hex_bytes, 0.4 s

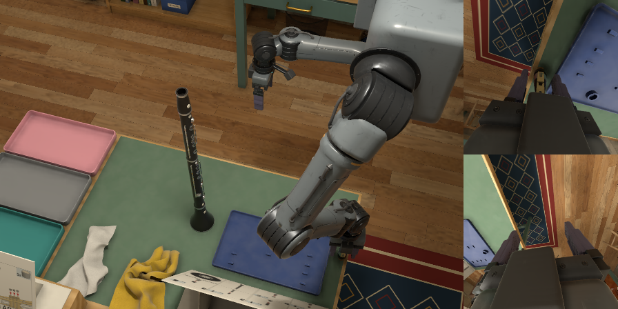R 53 1382 1231, 0 100 0, 31 0 95, 94. L 273 1547 754, 0 100 0, -99 0 14, 50. Base. Camera 1592, -3 81 58, 100 4 0

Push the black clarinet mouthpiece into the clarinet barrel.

8008008008008008000008007FA8317FD809802FE6800800800
